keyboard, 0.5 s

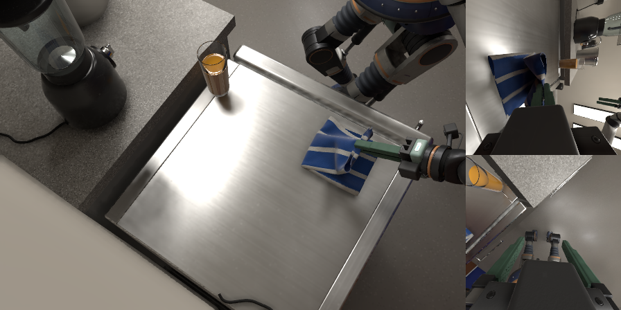R -19 685 840, 0 100 0, -19 0 98, 80. L 202 853 383, -75 47 46, -40 -88 25, 3. Camera 941, -8 91 40, 100 9 0

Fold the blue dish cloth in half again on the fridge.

L> d18 f39 s9 x2
